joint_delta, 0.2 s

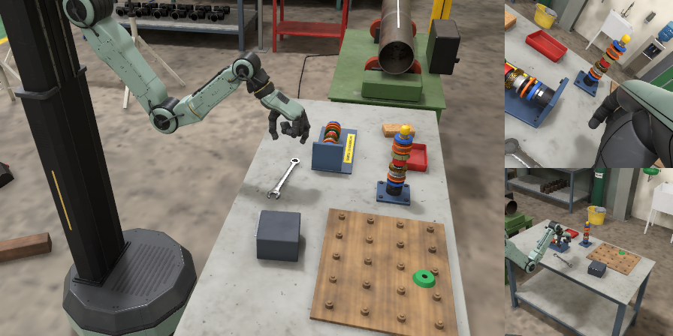R joints 3 27 105 -2 -94 2, 708 -22 148, 2 0 -100, 99 -10 2, 46, tips 20 12 147, 20 101 149, 8 53 89, -13 49 80. Torso joints 673. Base. Camera 924 -1273 894, -22 80 -56, 97 25 -2

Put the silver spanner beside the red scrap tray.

R502470487496547515492t499500500i500498497m500500501r500500499 B500500500
